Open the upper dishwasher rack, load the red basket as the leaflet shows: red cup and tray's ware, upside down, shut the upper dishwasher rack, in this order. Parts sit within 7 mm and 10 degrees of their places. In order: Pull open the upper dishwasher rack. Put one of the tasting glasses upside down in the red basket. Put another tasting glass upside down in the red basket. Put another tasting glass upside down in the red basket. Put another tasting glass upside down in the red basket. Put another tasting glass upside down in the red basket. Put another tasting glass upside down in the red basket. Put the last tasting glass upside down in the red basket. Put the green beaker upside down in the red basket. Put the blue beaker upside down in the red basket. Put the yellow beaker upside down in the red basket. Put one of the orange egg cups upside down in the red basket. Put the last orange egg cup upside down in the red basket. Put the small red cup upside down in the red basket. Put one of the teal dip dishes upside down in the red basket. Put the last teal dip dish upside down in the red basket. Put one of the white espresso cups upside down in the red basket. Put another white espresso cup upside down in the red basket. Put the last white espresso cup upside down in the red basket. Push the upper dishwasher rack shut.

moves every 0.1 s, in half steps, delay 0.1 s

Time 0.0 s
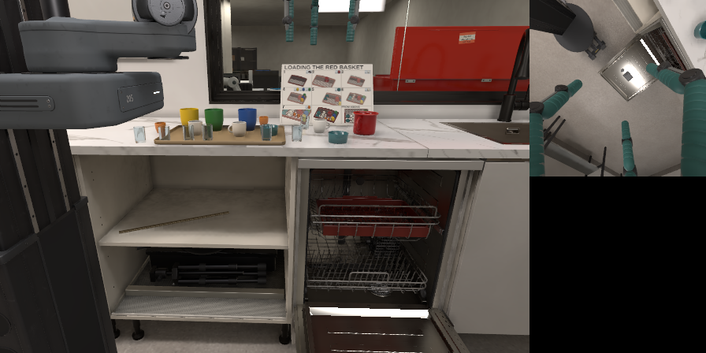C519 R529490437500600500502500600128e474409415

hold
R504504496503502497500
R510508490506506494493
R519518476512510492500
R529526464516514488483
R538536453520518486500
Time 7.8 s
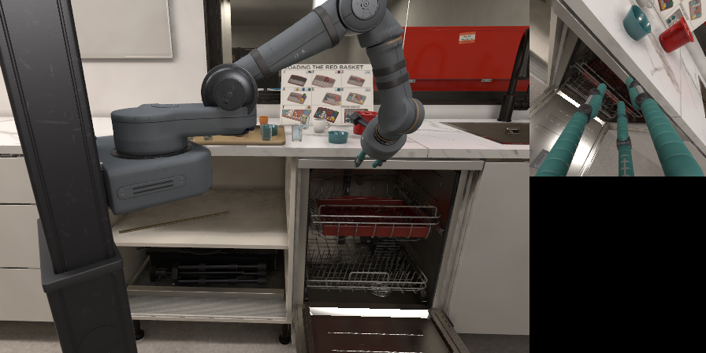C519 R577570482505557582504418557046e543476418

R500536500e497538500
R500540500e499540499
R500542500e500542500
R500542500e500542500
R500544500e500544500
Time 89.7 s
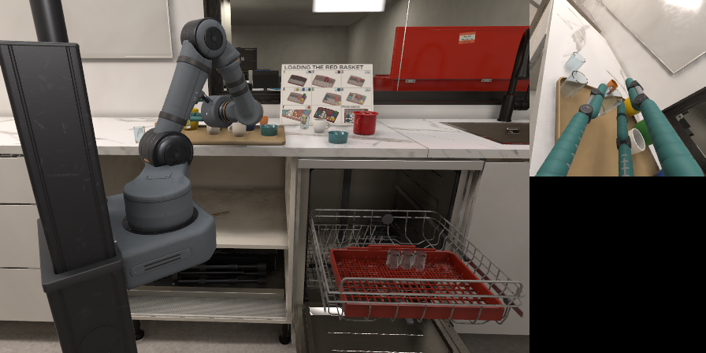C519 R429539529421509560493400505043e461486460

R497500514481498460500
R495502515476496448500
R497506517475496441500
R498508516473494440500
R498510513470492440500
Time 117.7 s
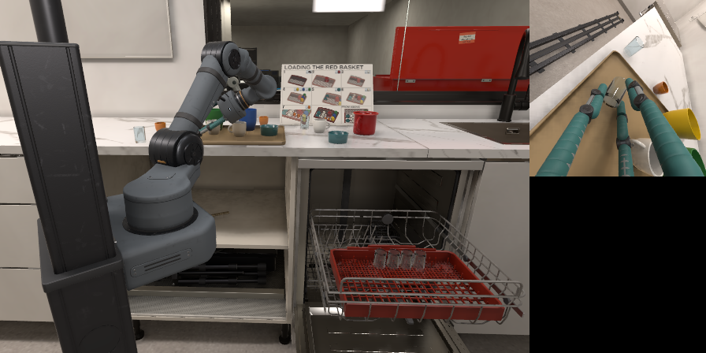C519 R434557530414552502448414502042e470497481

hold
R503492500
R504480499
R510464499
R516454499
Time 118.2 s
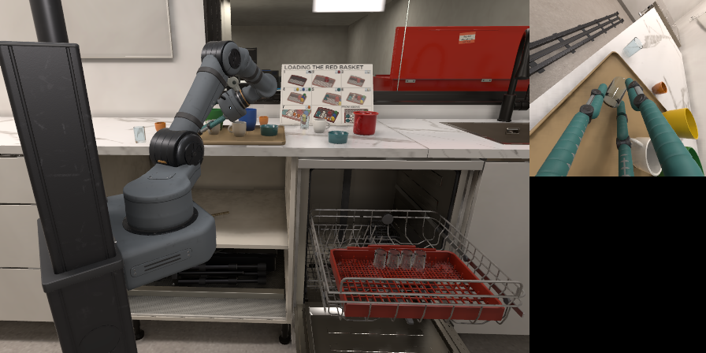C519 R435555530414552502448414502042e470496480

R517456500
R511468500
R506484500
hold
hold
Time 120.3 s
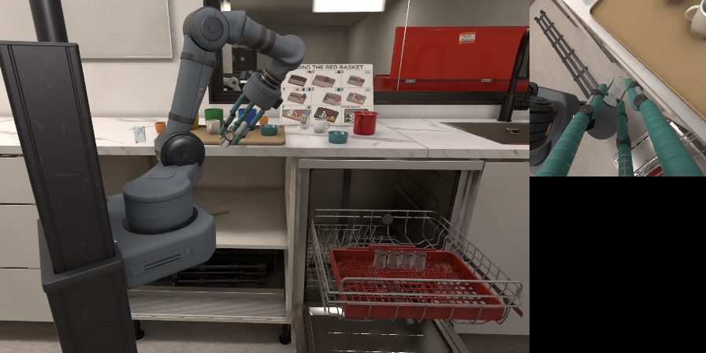C519 R475553491443580520519489597042e466482450

R609562449455586496500
R609566452460588496500
R610568453465590495500
R609568458469592496500
R610570462473594498500
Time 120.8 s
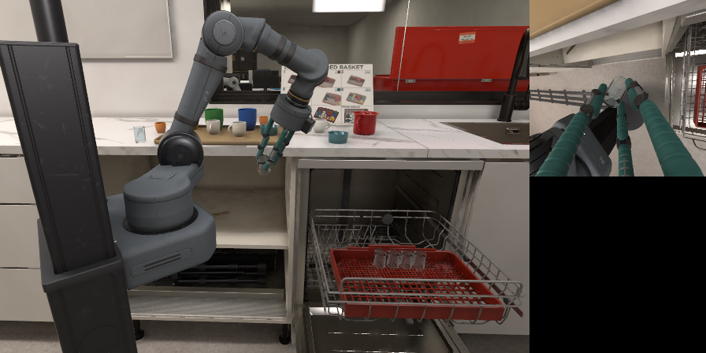C519 R504570478464589526584519550042e475484446

R610572467477594499500
R610574470482594501500
R610576473487596501500
R608578474490598501500e546540487
R607578479494598503500e544546488
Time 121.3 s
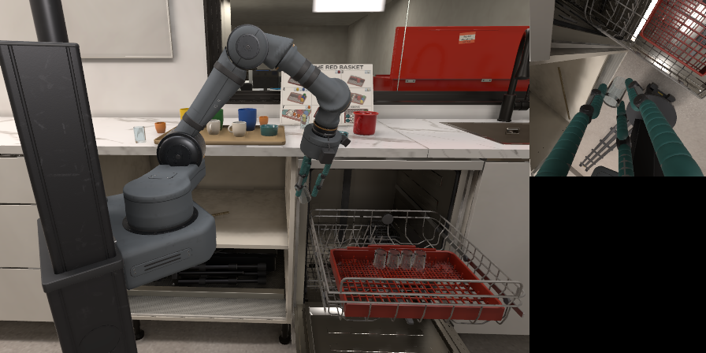C519 R533591469487594532589525463042e490492443

R605578483500598503500e544550488
R605578489504598504500
R601580496510598504500
R596580502514598506500
R590578508518596508500
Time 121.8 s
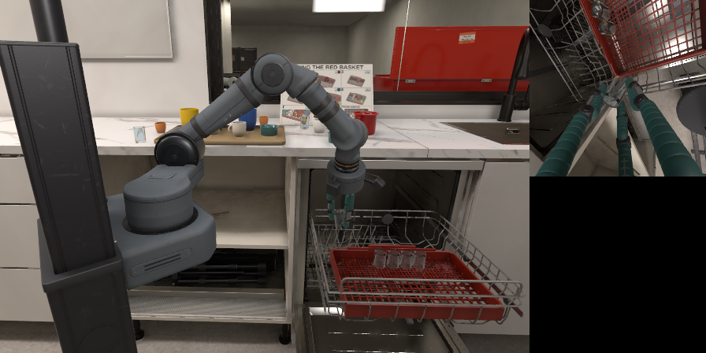C519 R560612467511593536524532408042e504506440

R583576518522592506500
R574572523525588506500
R560562528525578506500
R547552530523564503500
R531534523516544502500
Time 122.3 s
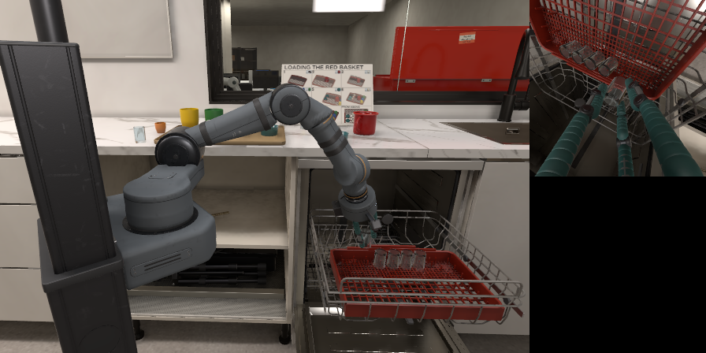C519 R580631472533587537451549428042e514523442

R517520515510528502500
R507510507506514500500e508502506
hold
R500500500
hold
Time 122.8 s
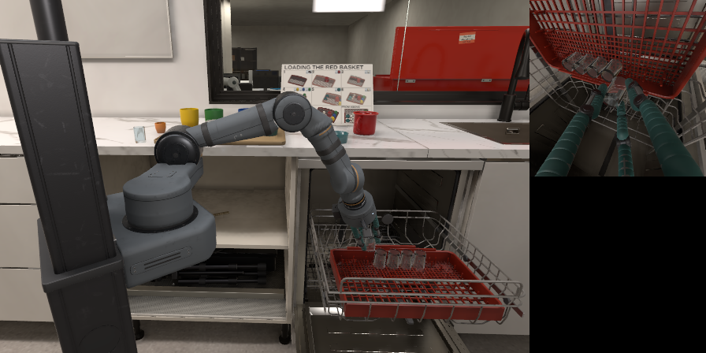C519 R583635475539585536438553442042e516527445

hold
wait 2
R500506500
R500514500499502501500
R501526501498504504500
R500538503498504504500e525516506
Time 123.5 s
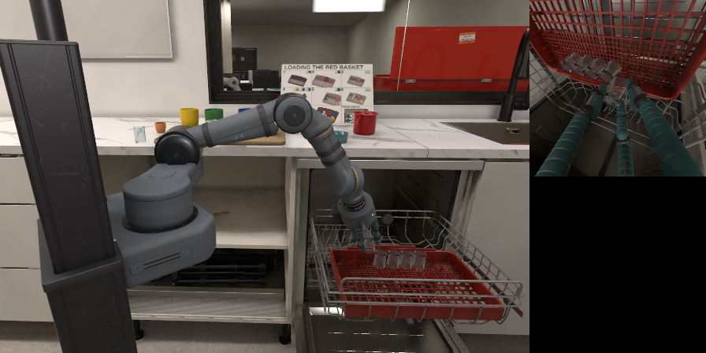C519 R583637475538585535437552442042e516528445

R501548501499502501500
R500550500499502501500
R500540500
R500530500
R494528500
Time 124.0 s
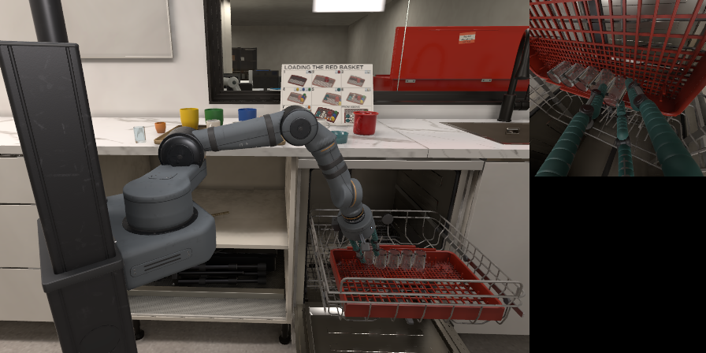C519 R583647475539585534436552443042e520536446

R494528500
R494528500
hold
hold
R494524500
R494518500
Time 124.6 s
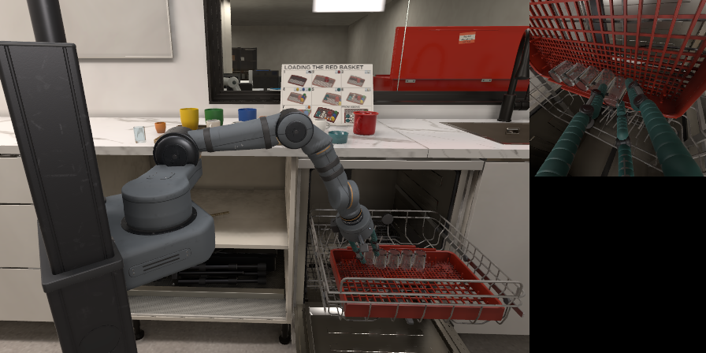C519 R583648475541585534437553443042e518538446

R494506500
R503480500
R499462499
R497460500
R499462501
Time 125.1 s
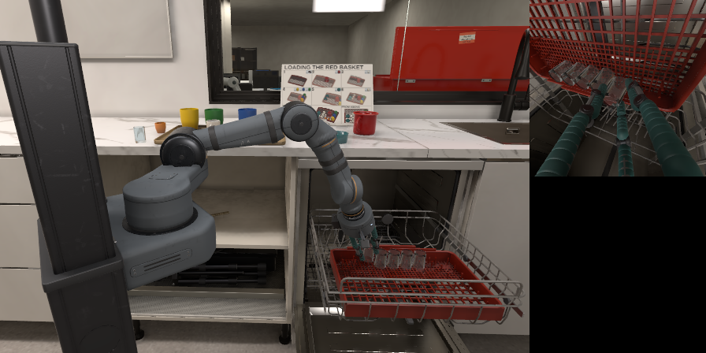C519 R583644475538586534435551443042e520534446

R500460500
R500464500
R500470500
R500480500
R500488500
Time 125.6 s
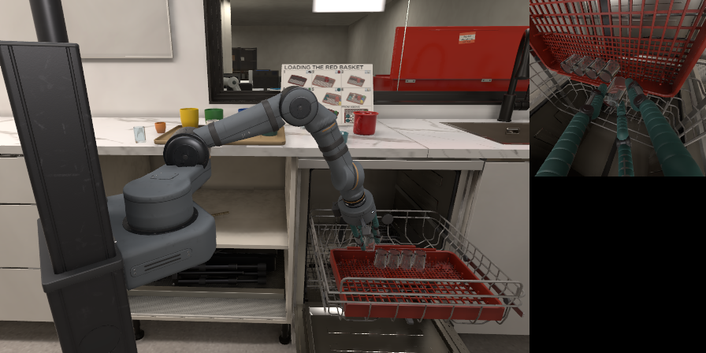C519 R583635475538586533435550443042e519524446

R501494501
hold
hold
hold
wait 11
R499504499
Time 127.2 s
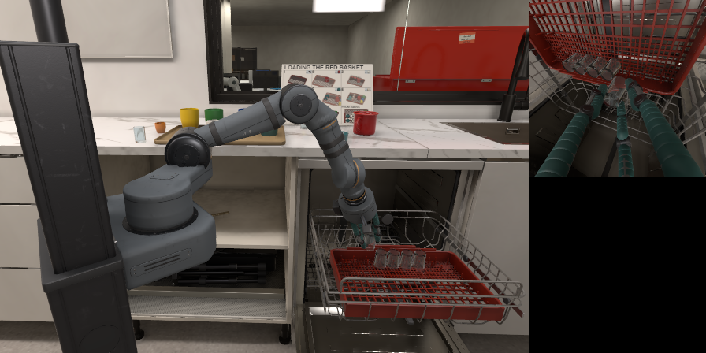C519 R583634475537586534435550443042e519523446

R499510499500498500500
R500520497500496500500
R501528499500496500500
R501538499
R500544500500498500500
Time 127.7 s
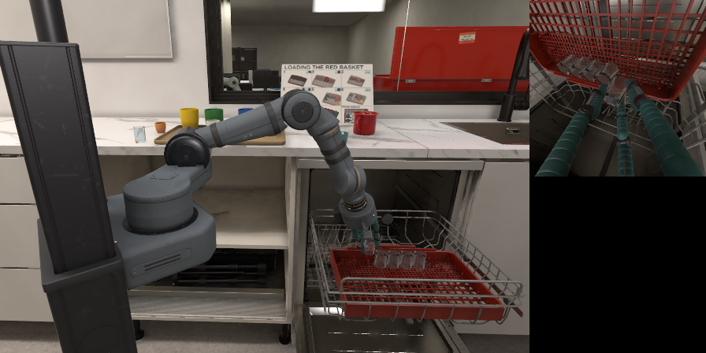C519 R583639475536587534436550441042e521526445

R500544500
R500540500
R500532500
R500524500
R499514499
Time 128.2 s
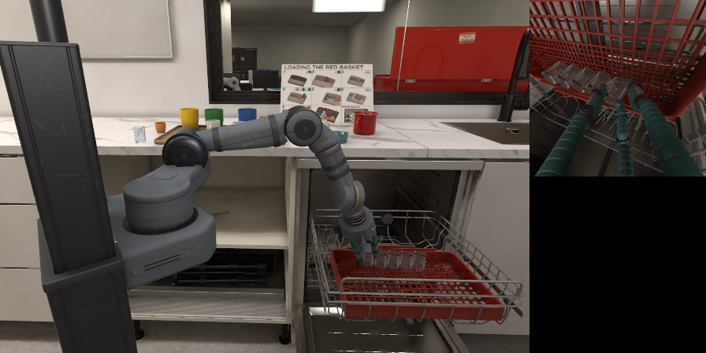C519 R583650475536587535437550441042e522536445

R499508499
hold
hold
hold
R500502500499500501514
R500502500499500501505
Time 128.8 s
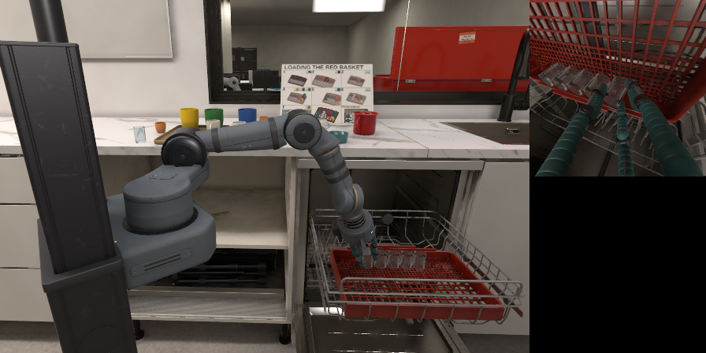C519 R582651475536586535437550441042e522539445

R500500500500500500500
hold
hold
R501500501
hold
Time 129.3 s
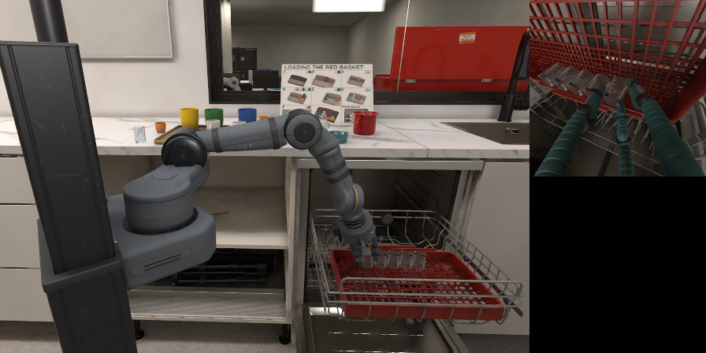C519 R582651475536587535437550441047e522538445

hold
hold
R499496499
R496490496
R490480493500498500500
R485470490499494501500
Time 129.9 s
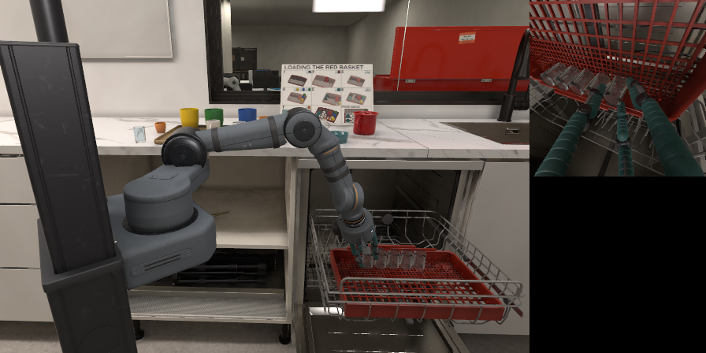C519 R582649474536587535437550441047e522537445

R476454487494484500500
R465442486492470500500
R446428490486450500500
R431420494483432500500
R415416501483418500500
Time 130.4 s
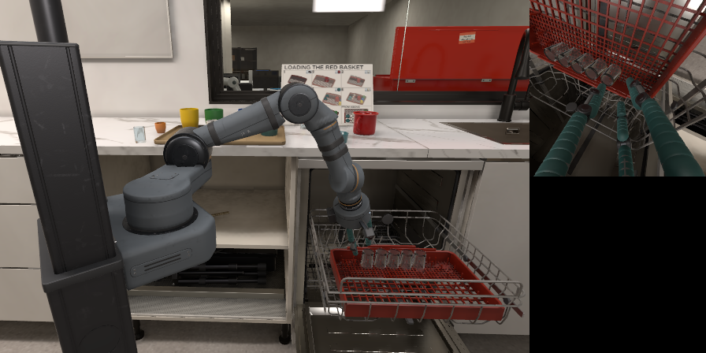C519 R572634471527589536458545421047e519522442

R404416503486410500500
R395418506490406498500
R392420509494404500505
R389420511500402500500
R389422511506404500500
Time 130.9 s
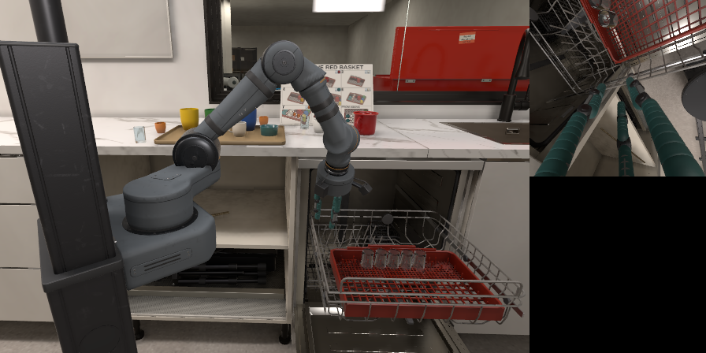C519 R546611473498592538535536413049e509500441

R388424513513404499500
R386426517518404499504
R385428518523406501500
R386430520527408502500
R385430521535410502500
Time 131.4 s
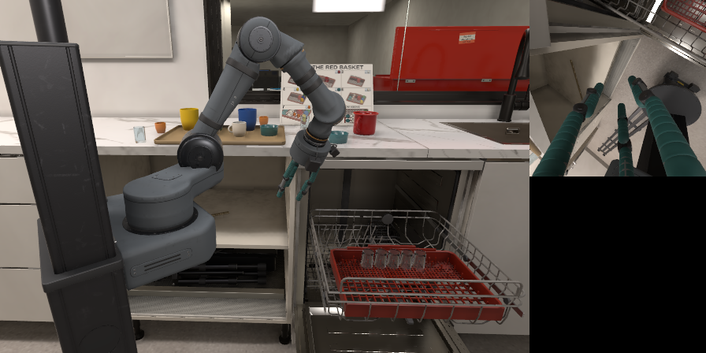C519 R515590477468588536588541477056e496488442

R385430521540412504505
R385430524544414503500
R385432527548416504500
R383434528554418507500
R383436528559422507504
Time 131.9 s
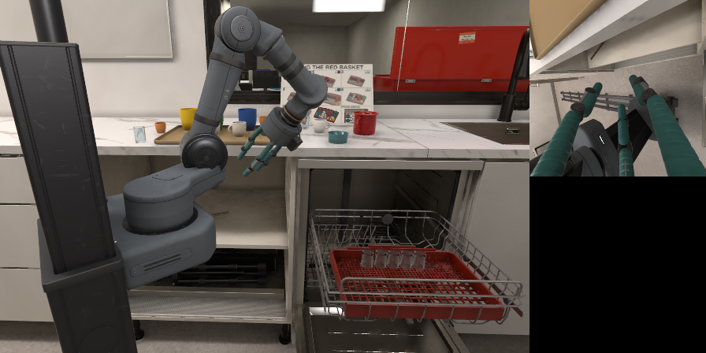C519 R484572483441575530572532562061e484483443

R385438530563426509500
R385438532566430509500
R385440535570434510500
R384444538573438513506
R387446541577442515500
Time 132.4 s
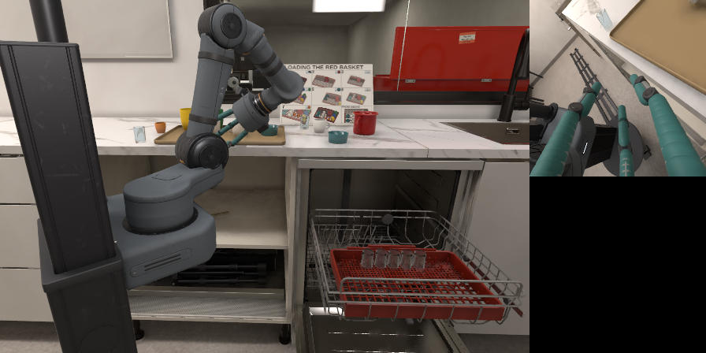C519 R453555491419554522515483597066e476481446

R387450544579448516500
R387454549583454518500
R387460555584458519500e477514563
R392468564584464519500
R396478571583468521500
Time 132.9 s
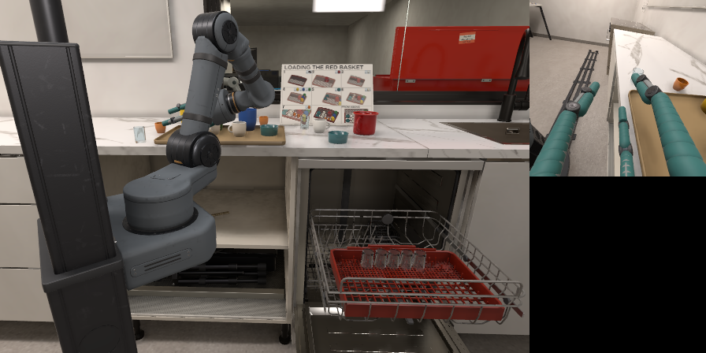C519 R423544504404528511484420558071e470483457

R412488570574476520500
R429496565562484519500
R451500550543490514500
R471504533527496508500
R487504518513500505500
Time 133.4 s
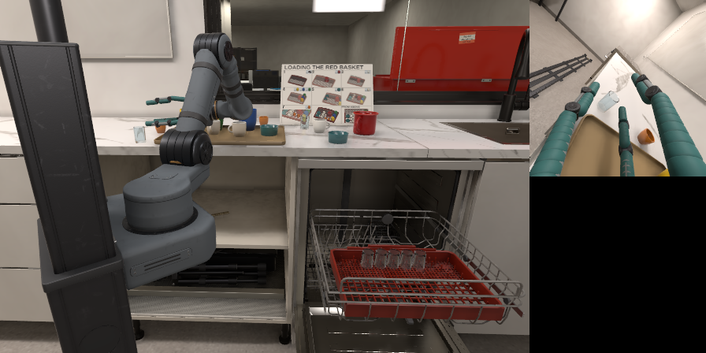C519 R403542520400508501492400504071e465492479

R496502504504502502500
hold
hold
R496504504
R487508507500500500494
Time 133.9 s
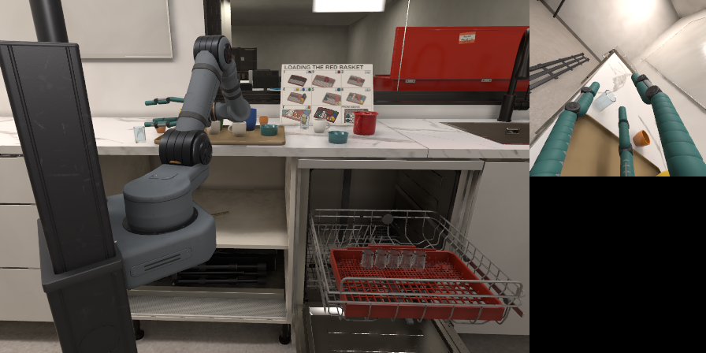C519 R402542521400507502493400500071e464493481

R479516509
R470522512500500500490
R463526513
R462528512
R467522509
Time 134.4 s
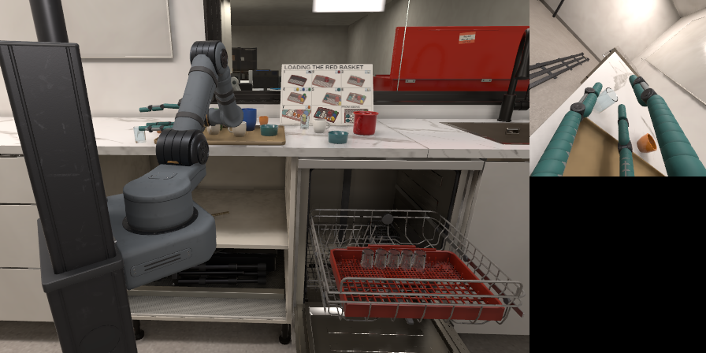C519 R394548524400507502493400500061e461496486

R476518506
R486510502
R494506500500502497460
R497502500500502497460
R497500500500502500460
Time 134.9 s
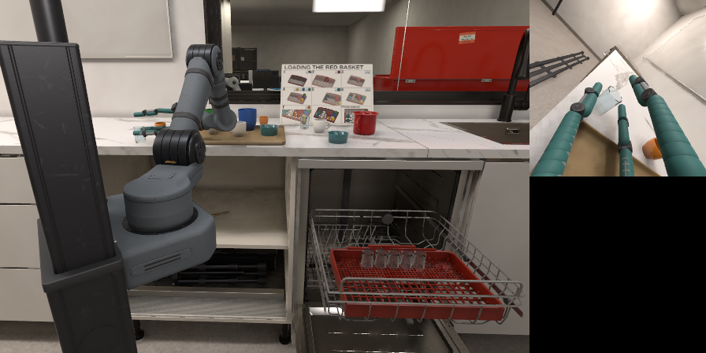C519 R390551525400508503492400500060e457498488

R499502501500500500460
R500502500500500500460
R501500499500500500460
R500500500500500500460
R500500500500500500460
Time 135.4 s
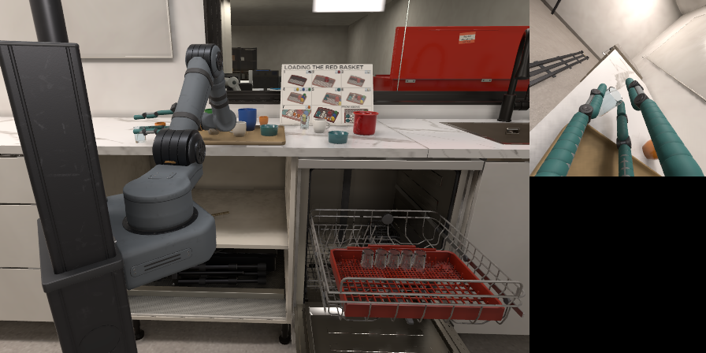C519 R389551525400507503493400500044e457498488

hold
hold
R500492500
R503480500
R510464499
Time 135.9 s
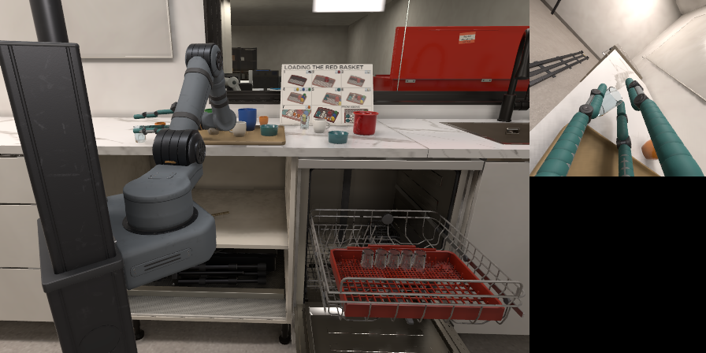C519 R389550525400507503493400500043e457498488

R516452499
R517456500
R513470499
R507484499
hold
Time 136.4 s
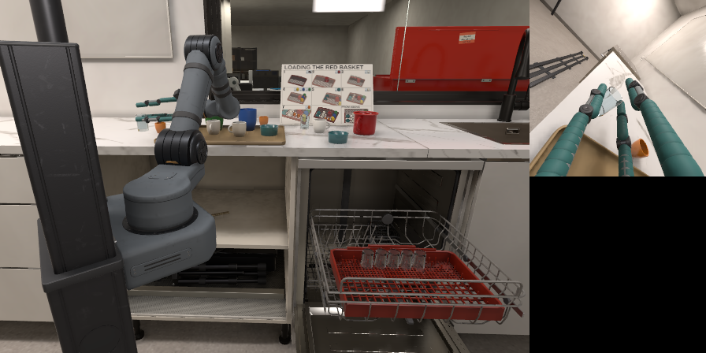C519 R393540525400508503492400500043e458493482

hold
hold
hold
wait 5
R500496500499500493500
R500492500496500484500
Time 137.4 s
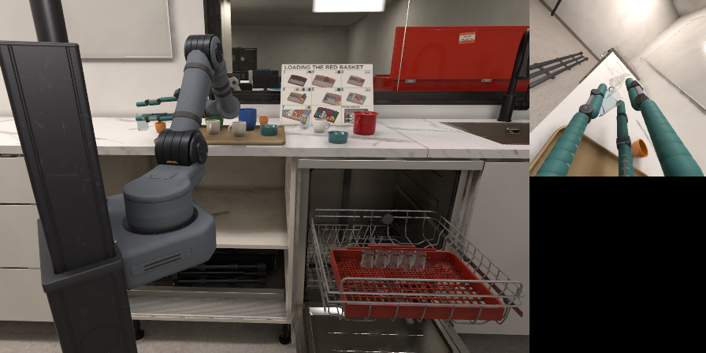C519 R393540525400507503493400500043e458493482

R500490500494500470500
R501488501491500459500
R508486503490502446500
R518486508489504439500
R532492514489508436500
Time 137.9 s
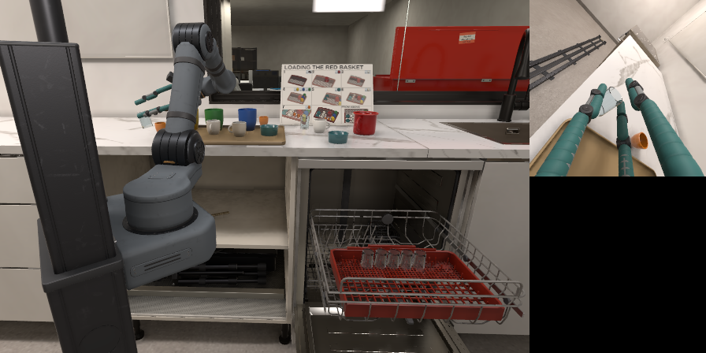C519 R394537525408539501461408506043e452486471

R545500518489508436500
R559510524489508436500
R570522527490510435500
R580538529492510433500
R586548526493510435500
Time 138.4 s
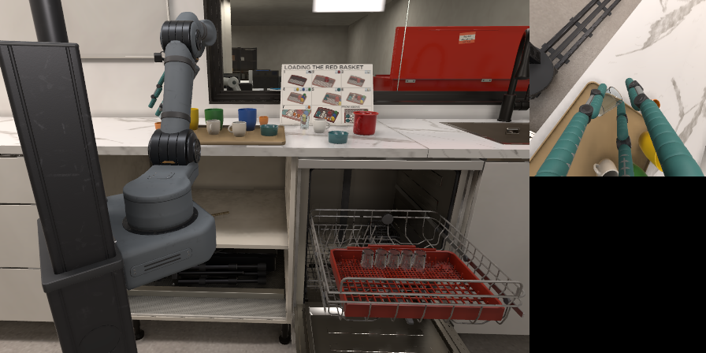C519 R408538531448585502416448518043e445486472

R581558522492510439500
R572564515494510445500
R551564507497506456500e459504503
R533556499497502470500e468500498
R516542496498502486500e482500498
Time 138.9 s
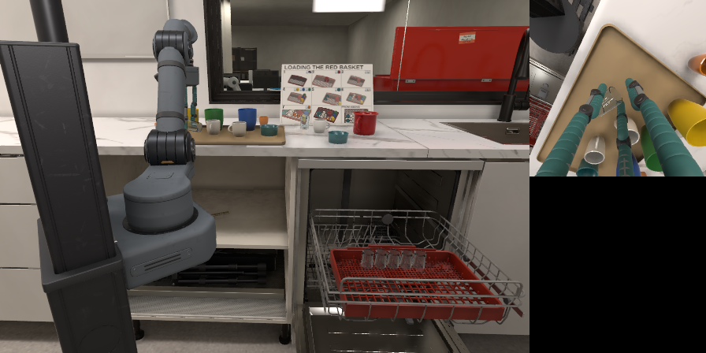C519 R428552537497600500404497528043e436490479

R506530497e493500496
R501516499499500499500e499500499
R499508499499498499515
R499504499500498500512
hold
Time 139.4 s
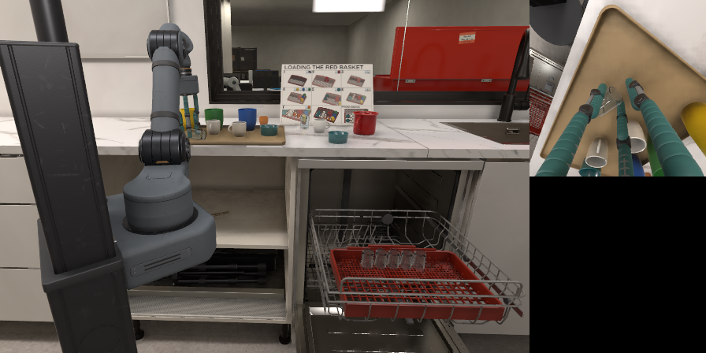C519 R430559537505600499404505529045e434490479

hold
hold
hold
R500496500
R501490499
R501482499503500506500
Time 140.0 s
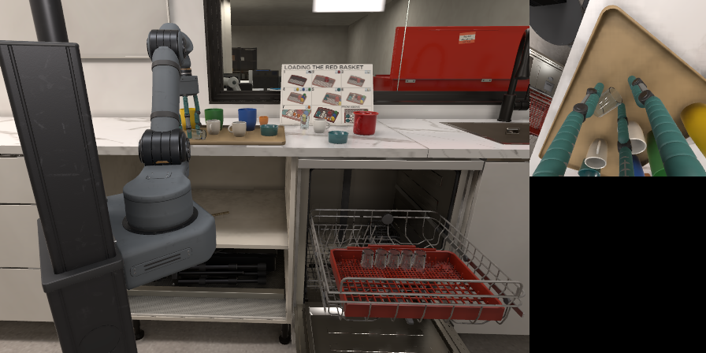C519 R430559536504600500404504528055e434490478

R501476499502500514500
R509472497506500527500
R510474496512500541500
R513476493516500551500
R514478492517500558505
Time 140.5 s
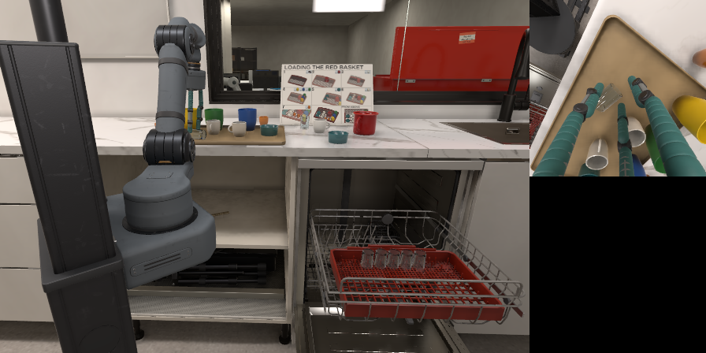C519 R431553536485599505405484528055e442487474

R519482491520500561500
R524482491520502561508
R530482488517502561500
R537486487518500560505
R548488487518500557500
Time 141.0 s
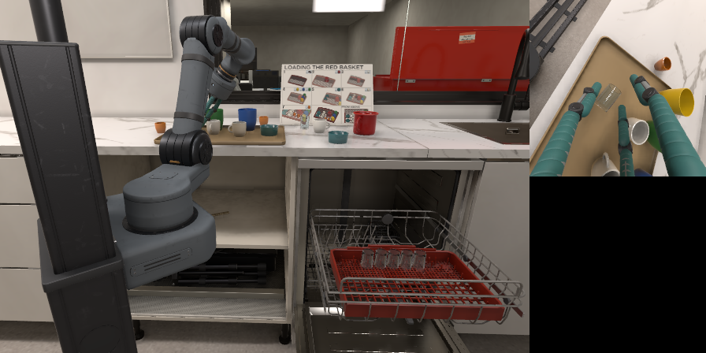C519 R436548533436574519429433521064e463484464

R557488487516500554500
R558492489513500548500
R553496491512500541500
R540496495508500528500
R527498496505500517500
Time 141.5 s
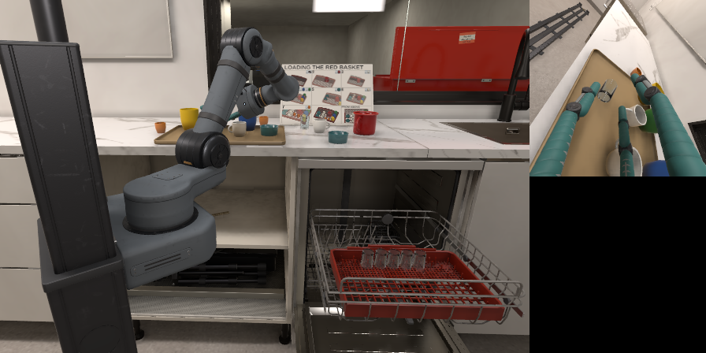C519 R451545530410534527468406509069e487491468

R511500497
hold
R500500500500500500500
hold
hold
R494506500
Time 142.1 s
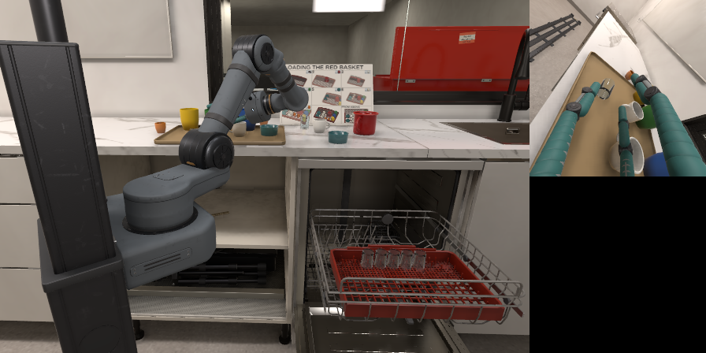C519 R454545529407526528475403507069e493494469

R486512502500500500495
R477520505
R472528508497502500491
R466532510
R464534509
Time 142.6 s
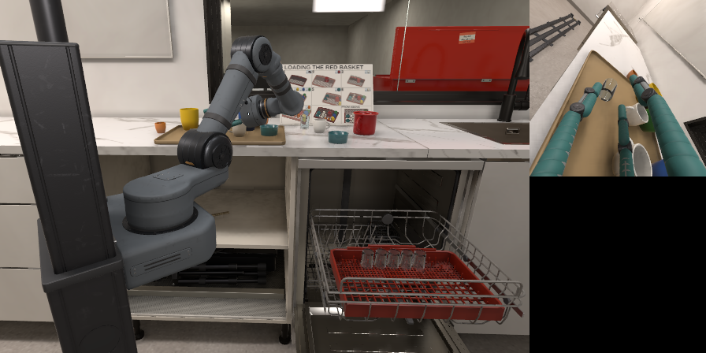C519 R450549530408525528476403508059e491494471

R469530508
R476524506
R486514505
R493506501501502499460
R497504500501502499460
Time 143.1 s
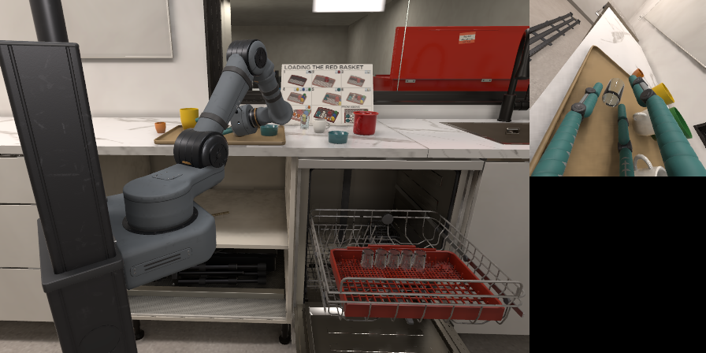C519 R442556532408526528476403508059e488496476

R499502499500500500460
R500500500500500500460
R500500500500500500460
R500500500500500500460
R500500500500500500460
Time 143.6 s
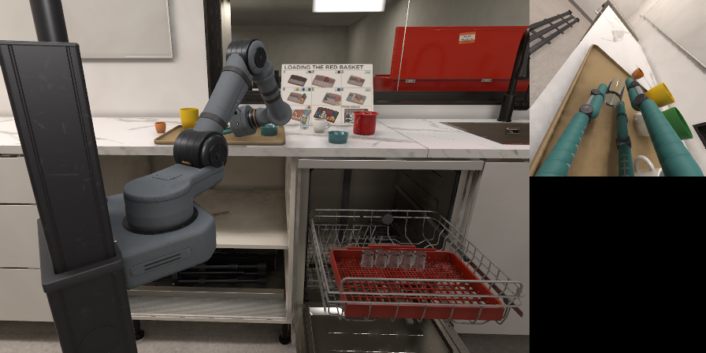C519 R442557532408526529476403508043e487496475

R500500500500500500460
hold
hold
R501492501
R503480500
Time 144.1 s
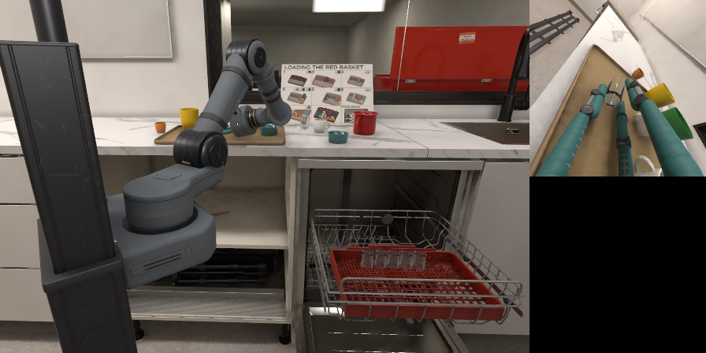C519 R442557532408526529476403508042e487496476

R510464499
R516452499
R516456499
R513470499
R507484502
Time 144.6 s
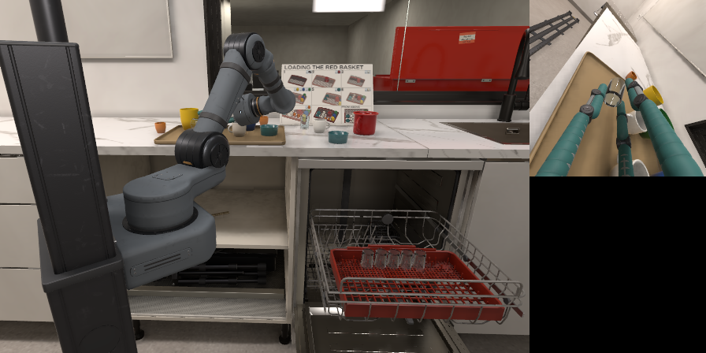C519 R445547532408526529475404508042e487493471

hold
R500500500
hold
hold
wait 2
R510496490494500500500
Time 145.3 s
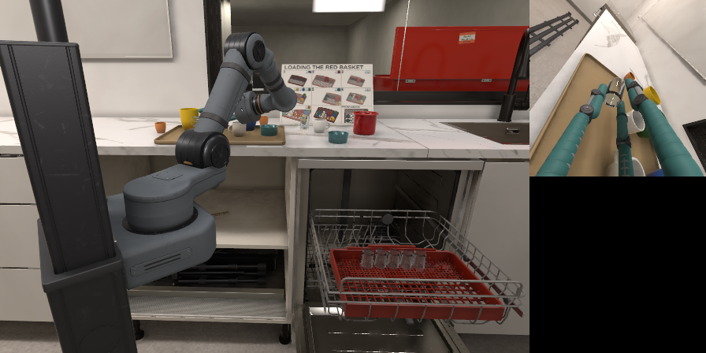C519 R446546532408526529476403508042e487492471

R523490478489502500500
R546484459483506500500
R565480441473510501500
R583482427463512502500e524484447
R594488419455516502500
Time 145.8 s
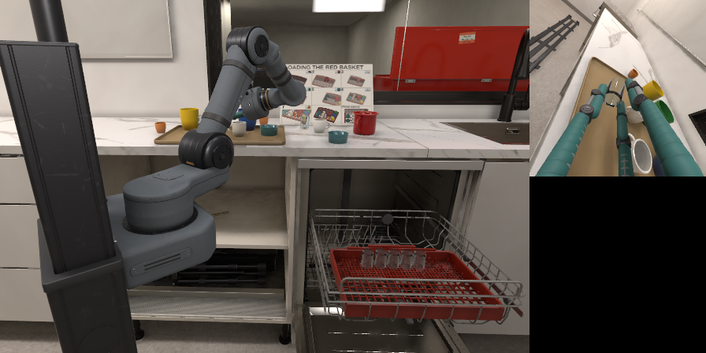C519 R455543524410530530476406522042e490489463

R601500418446520501500
R604512418440524504500
R605526422436530505500
R605538428433534503500
R606550432431540502500
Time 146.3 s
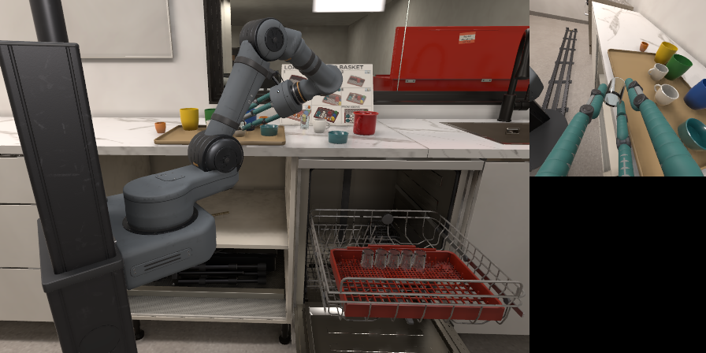C519 R482544502416544531488429569042e500487449

R606560438429544501500
R603570443429550501500
R600578449431554500500
R599584453434558500500
R599588456434560500500
